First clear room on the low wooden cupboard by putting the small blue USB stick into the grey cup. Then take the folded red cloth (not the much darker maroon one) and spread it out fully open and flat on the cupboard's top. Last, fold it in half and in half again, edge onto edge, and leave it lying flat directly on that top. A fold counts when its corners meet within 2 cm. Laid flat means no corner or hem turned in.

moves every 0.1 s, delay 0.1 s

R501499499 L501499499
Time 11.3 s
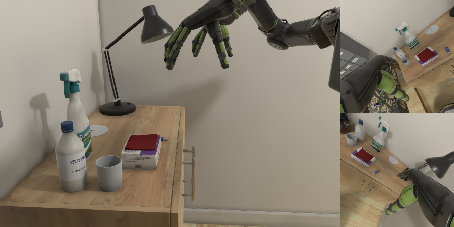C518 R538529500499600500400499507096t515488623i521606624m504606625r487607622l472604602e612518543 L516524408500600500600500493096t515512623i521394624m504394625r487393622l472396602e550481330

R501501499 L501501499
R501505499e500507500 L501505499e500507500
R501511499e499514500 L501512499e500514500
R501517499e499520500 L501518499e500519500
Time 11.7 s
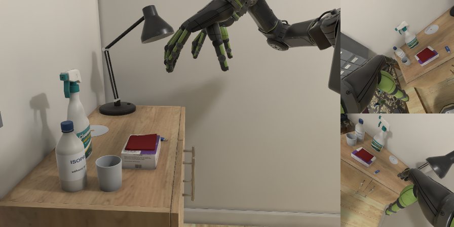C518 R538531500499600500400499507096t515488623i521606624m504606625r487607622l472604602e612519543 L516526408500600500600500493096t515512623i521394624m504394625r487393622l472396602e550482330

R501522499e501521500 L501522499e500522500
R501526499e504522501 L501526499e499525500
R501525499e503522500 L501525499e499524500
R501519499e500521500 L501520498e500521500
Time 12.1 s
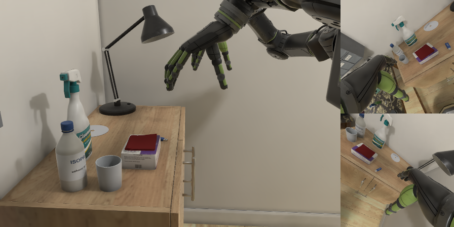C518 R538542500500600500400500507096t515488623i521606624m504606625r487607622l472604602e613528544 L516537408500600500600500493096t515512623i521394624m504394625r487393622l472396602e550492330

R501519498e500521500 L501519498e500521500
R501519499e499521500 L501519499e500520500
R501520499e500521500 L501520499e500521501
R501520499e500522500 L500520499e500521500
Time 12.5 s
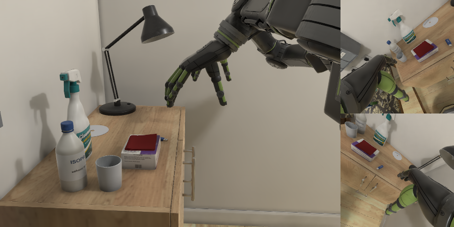C518 R538551500499600500400499507096t515488623i521606624m504606625r487607622l472604602e613537544 L516546408500600500600500493096t515512623i521394624m504394625r487393622l472396602e550501330

R501519499e499521500 L501520499e500521500
R500520499e500521500 L501521499e500522500
R500521499e500522500 L501521499e500522500
R501520499e500522500 L501520499e500522500
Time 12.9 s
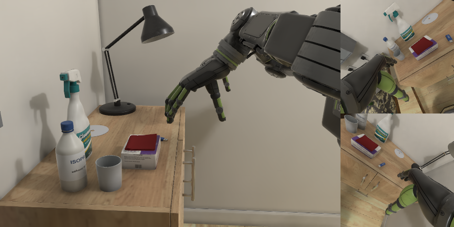C518 R538561500499600500400499507096t515488623i521606624m504606625r487607622l472604602e613547544 L516556408500600500600500493096t515512623i521394624m504394625r487393622l472396602e550511330

R501518499e499522500 L501518499e500521500
R501514499e497522499 L501515499e501519501
R501508499e497515499 L500509499e501512501
R501503499
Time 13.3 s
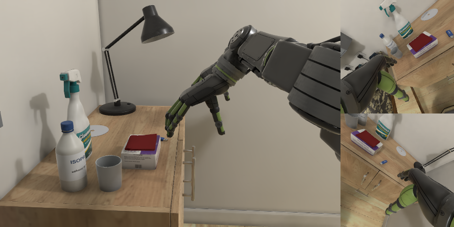C518 R538568500499600500400499507096t515488623i521606624m504606625r487607622l472604602e612556543 L516563408500600500600500493096t515512623i521394624m504394625r487393622l472396602e550520330

hold
hold
hold
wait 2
Ri499500500m500491500r500498500
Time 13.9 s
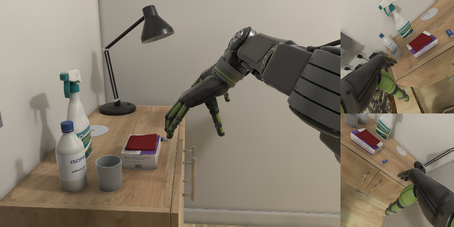C518 R538569500499600500400499507096t515488623i521606624m504606625r487607622l472604602e612558543 L516564408500600500600500493096t515512623i521394624m504394625r487393622l472396602e550521330

Ri497500500m500470494r500475500l501490505
Ri495500500m501447474r501445484l504460505
Ri495500500m502450454r502441458l507438483
Rm502471458r502463446l506449456
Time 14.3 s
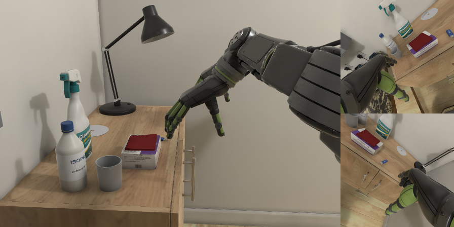C518 R538569500499600500400499507080t515488623i517605624m505561609r488563614l474576610e612558543 L516564408500600500600500493096t515512623i521394624m504394625r487393622l472396602e550521330

Rr501488463l503477457
Rm500499492l500498474
Rr500501497l500500494
Rm500500499r501500498l501500498
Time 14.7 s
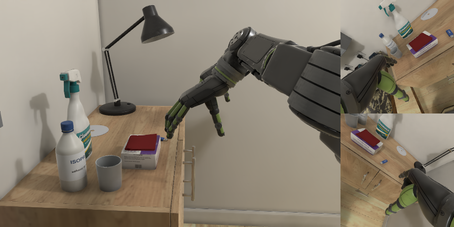C518 R538569500499600500400499507072t515488623i515605624m506544575r490540567l478539562e612558543 L516564408500600500600500493096t515512623i521394624m504394625r487393622l472396602e550521330

R499500498500502500500t500506502i500488502l501500498
R494501496500508500500t500512502i500483502
R488503494500515500500t500511501i500485501
R485503493501518500500t500511500i500489500
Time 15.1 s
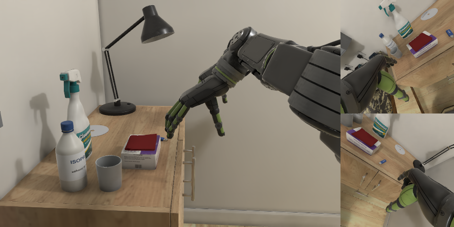C518 R536570499499600500401499515056t515496625i515591626m506544575r491540566l479539560e609559542 L516564408500600500600500493096t515512623i521394624m504394625r487393622l472396602e550521330

R485504493501519500500t500509500i500489500e470505489
R486504493501518500500t500510500i500489500e474498490
R486503493501518500500t500510500i500489500e475496490
R486503493500518501500t500509500i500495500e475496488
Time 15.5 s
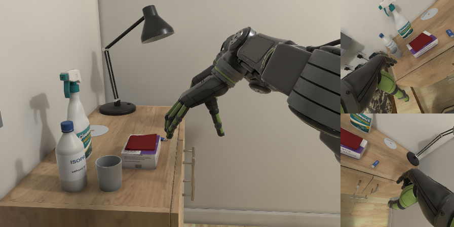C518 R530572496500600500409500542038t515508625i515578626m506544575r491540566l479539560e596562538 L516564408500600500600500493096t515512623i521394624m504394625r487393622l472396602e550521330

R486503493500518501500t500509500i500495500e476495488
R486504492500518500500t500509500e478486490
R486503492501518500500t500501499i500494499e480476491
R487503494501518500500t501511498i502485497m500500497r499501498l500501498e483472492
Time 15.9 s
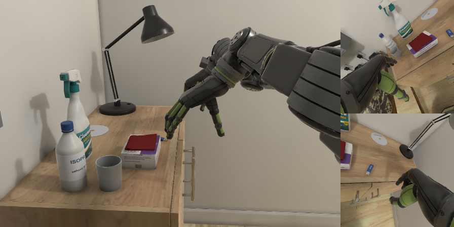C518 R523574493500600500425500566024t515519625i515572626m506544574r491540566l479539560e586558533 L516564408500600500600500493096t515512623i521394624m504394625r487393622l472396602e550521330

R487504494500518500500t500504499i500496499m500500499r499500500l500500499e483471490
R486504493500518500500t501512498i501492498m500500498r500501498l500501498e483474488 Le500500501
R486503493500519501500t499498501i498509502m500500502r500500502l500500501e482475485
R486503494500519501500e482477483
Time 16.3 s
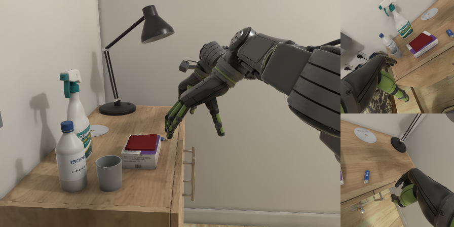C518 R516576491500600500445500584011t516528623i516562624m506544572r490540564l479539558e578546528 L516564408500600500600500493096t515512623i521394624m504394625r487393622l472396602e550521330

R486503494500518500500i499508501r500500502e482482482
R486503493500518500500e482482480
R486504493500518500500e482486479
R486503494500518500500e483488478
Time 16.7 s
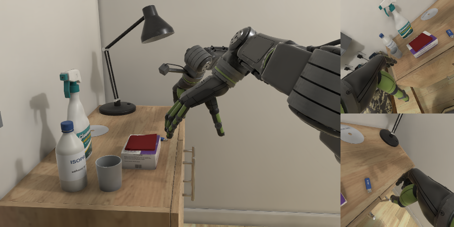C518 R510578488500600500471500596020t515523625i515571625m506544574r490540566l479539560e570537520 L516564408500600500600500493096t515512623i521394624m504394625r487393622l472396602e550521330

R486503494500518501500e483488476
R486503494501518501500e484492476
R486502493501518501500e484493474
R486503493500518500500e485494473
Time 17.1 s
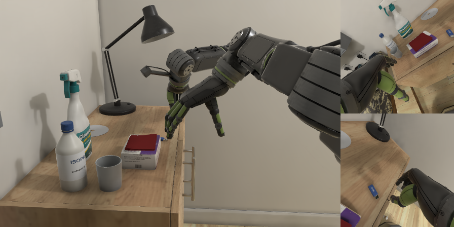C518 R503580485500600500498500600020t515522625i515571625m506544574r490540566l479539560e563532510 L516564408500600500600500493096t515512623i521394624m504394625r487393622l472396602e550521330

R486503494500518500500e484497471
R486503494500518500500e485498470
R486504493500518501500e486499468
R486504493500518501500e486502465
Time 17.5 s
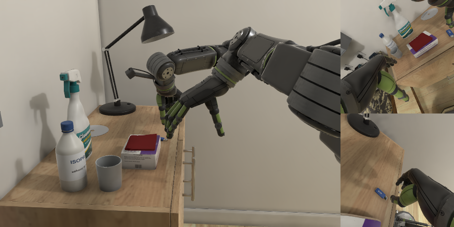C518 R497582482500600500526500597020t515522625i515571625m506544574r490540566l479539560e557531498 L516564408500600500600500493096t515512623i521394624m504394625r487393622l472396602e550521330

R488502494500516501500e487503466
R493500497500509501500
R499499499500503500500
hold
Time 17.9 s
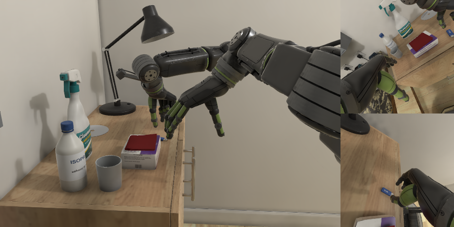C518 R492583480500600500544500590020t515522625i515571625m506544574r490540566l479539560e552531485 L516564408500600500600500493096t515512623i521394624m504394625r487393622l472396602e550521330

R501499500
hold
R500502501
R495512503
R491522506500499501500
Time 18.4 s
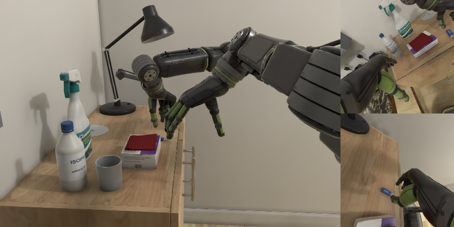C518 R492584481500600500544500590020t515522625i515571625m506544574r490540566l479539560e552532485 L516564408500600500600500493096t515512623i521394624m504394625r487393622l472396602e550521330

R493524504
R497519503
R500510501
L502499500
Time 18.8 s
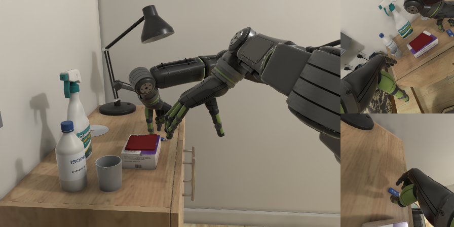C518 R489594482500600500543500590020t515522625i515571625m506544574r490540566l479539560e551538483 L516564408500600500600500493096t515512623i521394624m504394625r487393622l472396602e550521330

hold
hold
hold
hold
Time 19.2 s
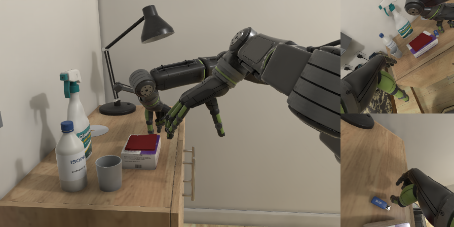C518 R489594482499600500543500590020t515522625i515571625m506544574r490540566l479539560e551538483 L516564408500600500600500493096t515512623i521394624m504394625r487393622l472396602e550521330

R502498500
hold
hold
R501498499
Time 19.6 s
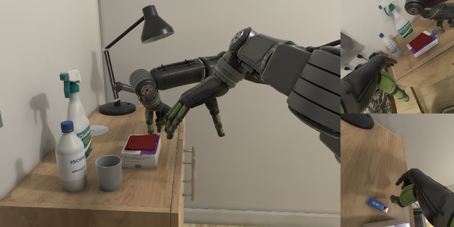C518 R489594482499600500543500590020t515522625i515571625m506544574r490540566l479539560e551538483 L516564408500600500600500493096t515512623i521394624m504394625r487393622l472396602e550521330

R500492498500497500500
R498487496500493500500
R498490497500488500500
R500496498500484500500
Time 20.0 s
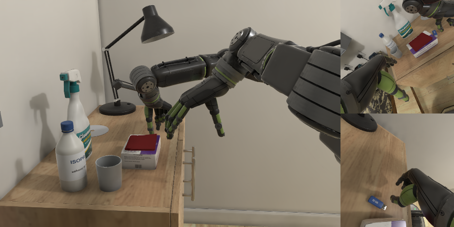C518 R488591481499600500536500593020t515522625i515571625m506544574r490540566l479539560e551537483 L516564408500600500600500493096t515512623i521394624m504394625r487393622l472396602e550521330

R501499499500482500500e505491515
R500499499500482500500
R500498498500482500500
R500499498500482500500
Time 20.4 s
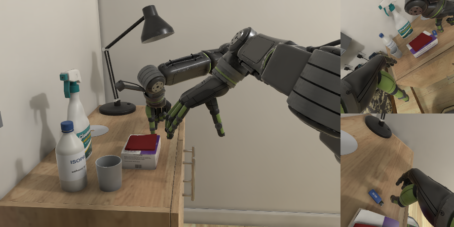C518 R488591481500600500510500599020t515522625i515571625m506544574r490540566l479539560e553533489 L516564408500600500600500493096t515512623i521394624m504394625r487393622l472396602e550521330

R499498499500482500500
R499499498500482500500
R500499498500482500500
R500499498500482500500e507493512
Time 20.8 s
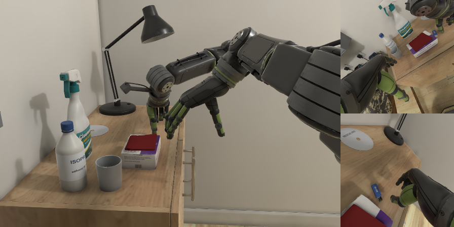C518 R487591480500600500482500598020t515522625i515571625m506544574r490540566l479539560e556531495 L516564408500600500600500493096t515512623i521394624m504394625r487393622l472396602e550521330

R499498498500482500500
R499499498499482500500
R499499497499482500500
R499499497500482500500
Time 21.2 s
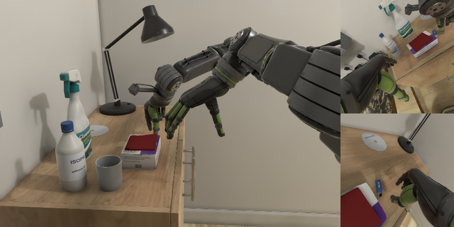C518 R487591479500600500456500590020t515522625i515571625m506544574r490540566l479539560e559529501 L516564408500600500600500493096t515512623i521394624m504394625r487393622l472396602e550521330

R499499498500482500500
R499499498500482500500
R499498497500483500500
R499498497500482500500e508498511
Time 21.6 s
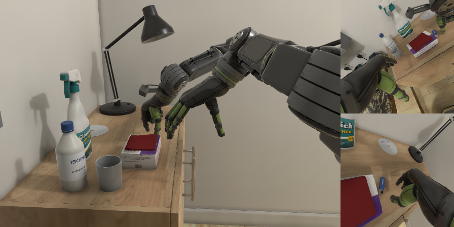C518 R486591478500600500433500575020t515522625i515571625m506544574r490540566l479539560e562529507 L516564408500600500600500493096t515512623i521394624m504394625r487393622l472396602e550521330

R499499497499482500500
R499499498499482500500
R499499498500482500500
R499499497500482501500
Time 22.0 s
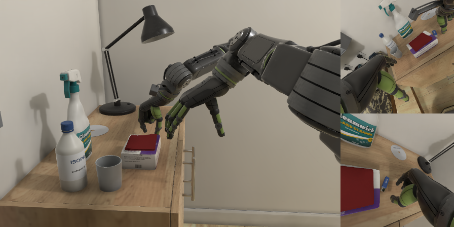C518 R485590477500600500416500554020t515522625i515571625m506544574r490540566l479539560e565529511 L516564408500600500600500493096t515512623i521394624m504394625r487393622l472396602e550521330

R499499497499482501500
R499499498499482500500e507502509
R499499498500483500500
R499498497500482500500
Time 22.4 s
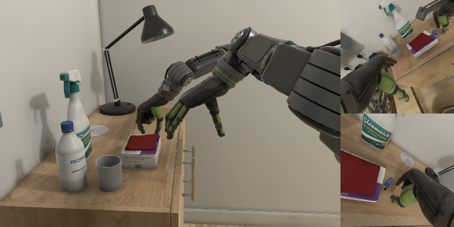C518 R484590476500600500404500529020t515522625i515571625m506544574r490540566l479539560e568530516 L516564408500600500600500493096t515512623i521394624m504394625r487393622l472396602e550521330

R499499497500482500500
R499499497500482500500
R499499497499482500500
R499498498499482500500e503503504
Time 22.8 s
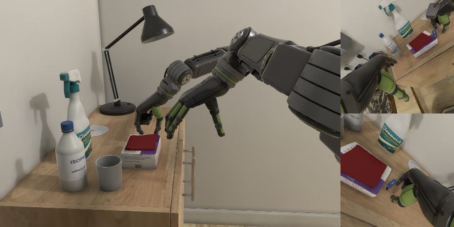C518 R483591475500600500400500501020t515522625i515571625m506544574r490540566l479539560e570532519 L516564408500600500600500493096t515512623i521394624m504394625r487393622l472396602e550521330

R499498498500482501500
R499498497500482501500
R499499497500482500500
R499499498500482500500
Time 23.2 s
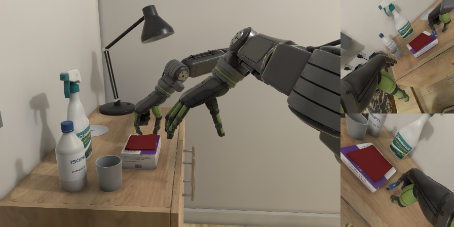C518 R483590474500600500403500474020t515522625i515571625m506544574r490540566l479539560e571534520 L516564408500600500600500493096t515512623i521394624m504394625r487393622l472396602e550521330

R499499498500482500500
R500499498500482500500
R500499497500482500500
R500499497500481500500
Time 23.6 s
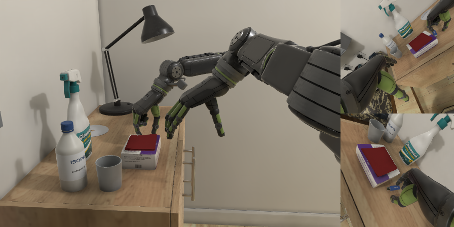C518 R482591474500600500414500449020t515522625i515571625m506544574r490540566l479539560e570538520 L516564408500600500600500493096t515512623i521394624m504394625r487393622l472396602e550521330

R499499498500481500500
R499499498500482500500e492505491
R500499498500482500500
R500498498500482501500
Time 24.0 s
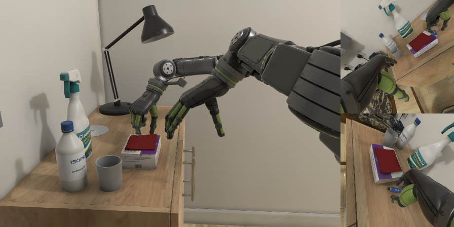C518 R481591473500600500431500428020t515522625i515571625m506544574r490540566l479539560e567542517 L516564408500600500600500493096t515512623i521394624m504394625r487393622l472396602e550521330

R500499498500482500500
R499500498500483500500
R498506496501488500500
R498511495501495500500
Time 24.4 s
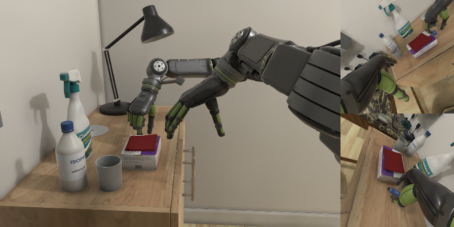C518 R481591473500600500452500412020t515522625i515571625m506544574r490540566l479539560e563544512 L516564408500600500600500493096t515512623i521394624m504394625r487393622l472396602e550521330

R499508496
hold
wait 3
R500500499
R500502499i499500501
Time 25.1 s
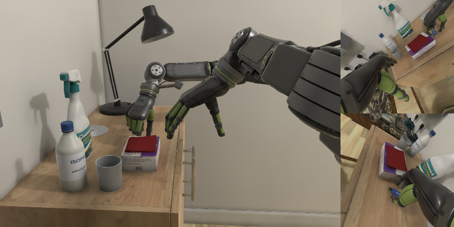C518 R480594471500600500454500411020t515522625i515571625m506544574r490540566l479539560e561546510 L516564408500600500600500493096t515512623i521394624m504394625r487393622l472396602e550521330

R500504499500499500500
R501505499
R501505499
R501504499
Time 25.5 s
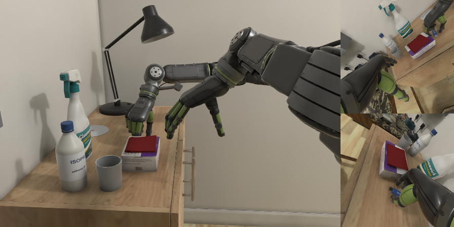C518 R480596471500600500455500411020t515522625i514571626m506544574r490540566l479539560e561548509 L516564408500600500600500493096t515512623i521394624m504394625r487393622l472396602e550521330

R501504499i500500499
R501499500
R501498500i501501500
hold
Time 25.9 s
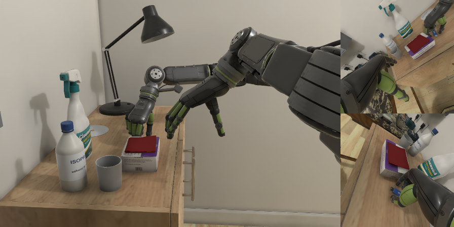C518 R480597471500600500454500411020t515522625i515571625m506544574r490540566l479539560e561548509 L517564408500600500600500493096t515512623i521394624m504394625r487393622l472396602e550521330

hold
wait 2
Rt500506500i499495500
hold
Rt500506500i500494500
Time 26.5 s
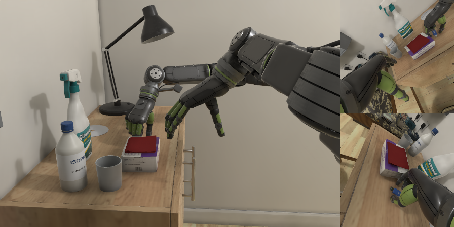C518 R480597471500600500454500411019t515524625i515571626m506544574r490540566l479539560e561548509 L516564408500600500600500493096t515512623i521394624m504394625r487393622l472396602e550521330

Rt500505500i500494500
Rt500504500i501494500
Rt500504500i501493500
Rt500505500i501493500
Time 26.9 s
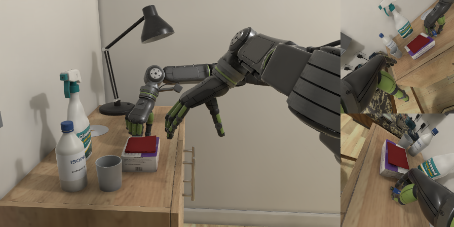C518 R480597471500600500454500411008t515531625i515563626m506544574r490540566l479539560e561548509 L516564408500600500600500493096t515512623i521394624m504394625r487393622l472396602e550521330

Rt500504499i500496499
Rt501509497i501491497m500500498r500500498l500500498
Rt501514495i502486494m500500497r500500497l501500497
Rt501515495m500500497r500500497
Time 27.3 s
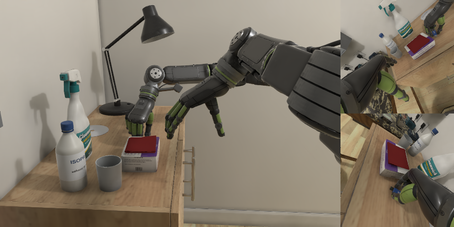C518 R480597471500600500454500411006t515532625i515560626m506544574r490540566l478539559e561548509 L516564408500600500600500493096t515512623i521394624m504394625r487393622l472396602e550521330

Rt501516495i502485495m500500497r500500497l501501497
Rm500500497r500500497
Rm500500497r500500497l500500498
Rt502516495m500500497r500500497l500500498
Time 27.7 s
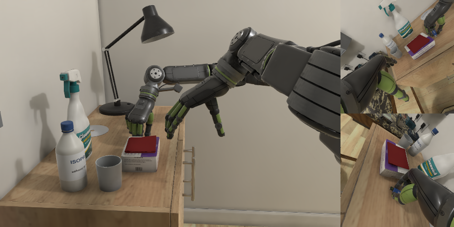C518 R480597471500600500454500411005t515532624i516560626m506544570r490540562l479540555e561548509 L516564408500600500600500493096t515512623i521394624m504394625r487393622l472396602e550521330

R501496499499502500500
R501487500498506499500m500500497r500501497l500501498
R501475500498511498500
R500463499497516497500m500500497l500501498
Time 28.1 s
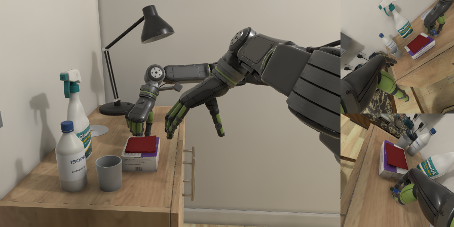C518 R480595471501600499451499413005t515532624i516559626m506544567r490540559l479540553e561547510 L516564408500600500600500493096t515512623i521394624m504394625r487393622l472396602e550521330

R499459495496519495500m500500497r499501499
R497461488494520494500
R495467481492520494500e498480494
R492474475490520494500m500501499r500501499e496485491
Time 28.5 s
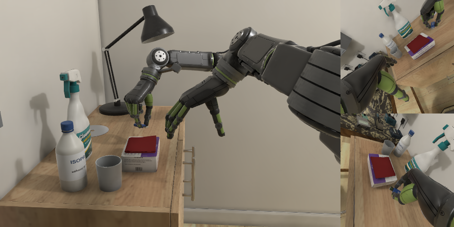C518 R479579469507599491429499429005t515532624i516559626m507544563r490542557l478541551e563540511 L517564408500600500600500493096t515512623i521394624m504394625r487393622l472396602e550521330

R491480471489520494500
R491485468488519493500
R490486466488519494500
R490488465488519494500
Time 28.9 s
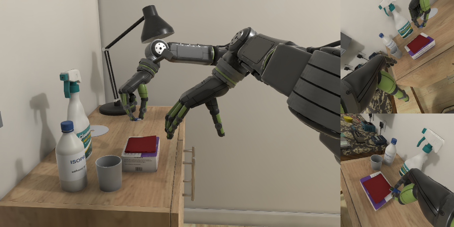C518 R475570456512595472412498453005t515532624i516559626m507545563r490542556l478541551e561535507 L516564408500600500600500493096t515512623i521394624m504394625r487393622l472396602e550521330

R491491466487518495500
R492496469485517497500e497499495
R493499471484517499500e499499499
R493500472483517500500
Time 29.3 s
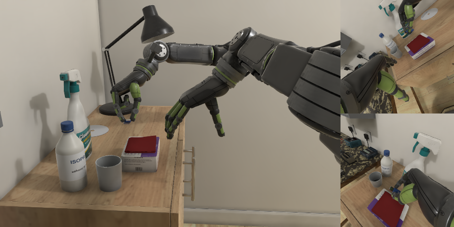C518 R471566441509587451402498479005t515532624i516559626m507545563r490542556l478541551e559534503 L516564408500600500600500493096t515512623i521394624m504394625r487393622l472396602e550521330

R493502472483517500500
R493504471483517500500
R494504472484516501500
R495503476486514501500
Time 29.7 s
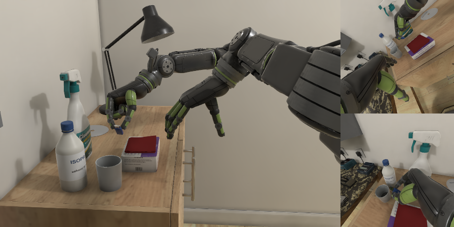C518 R467567427494572431400497506005t515532624i516559626m507545563r490542556l478541551e558533502 L516564408500600500600500493096t515512623i521394624m504394625r487393622l472396602e550521330

R496502480488512500500
R497501484490509499500
R499500491494505500500
hold
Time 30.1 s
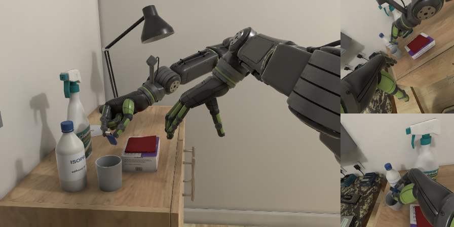C518 R464568418481558421403499523005t515532624i516559626m507545563r490542556l478541551e557528497 L516564408500600500600500493096t515512623i521394624m504394625r487393622l472396602e550521330

hold
hold
R501501493
R500504485501500499500
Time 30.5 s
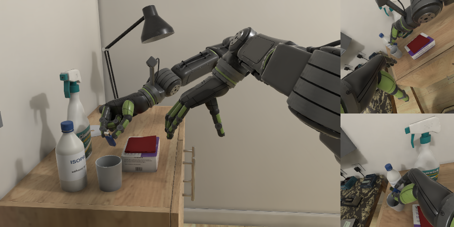C518 R464568417480557420403499524005t515532624i516559626m507545563r490542556l478541551e557528496 L516564408500600500600500493096t515512623i521394624m504394625r487393622l472396602e550521330

R500508482e494502485
R501511485e494504487
R501515492
R501518497
